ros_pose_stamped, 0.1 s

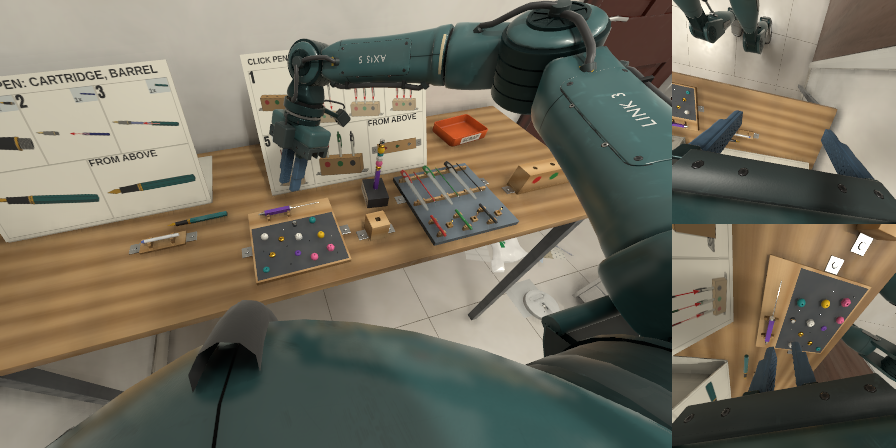R 523 -48 113, -18 32 -93, -88 -47 0, 22. L 311 364 288, 0 0 -100, 0 100 0, 110. Base. Head -16 51. Camera 103 -21 478, 61 -18 -77, -28 -96 0
right_pose: {position: {x: 0.5228, y: -0.0478, z: 0.1130}, orientation: {x: -0.842, y: 0.506, z: 0.162, w: 0.096}}
right_gripper: {position: 0.0220}
left_pose: {position: {x: 0.3107, y: 0.3643, z: 0.2876}, orientation: {x: 0.000, y: 1.000, z: 0.000, w: 0.000}}
left_gripper: {position: 0.1100}
base: {forward: 0.0000, left: 0.0000, turn_left: 0.000}
head: {pan: -0.281, tilt: 0.884}

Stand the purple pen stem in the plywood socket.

right_pose: {position: {x: 0.5303, y: -0.0417, z: 0.0874}, orientation: {x: -0.725, y: 0.656, z: 0.152, w: 0.140}}
left_pose: {position: {x: 0.3107, y: 0.3645, z: 0.2875}, orientation: {x: 0.000, y: 1.000, z: 0.000, w: 0.000}}
base: {forward: -0.0002, left: -0.0002, turn_left: 0.000}
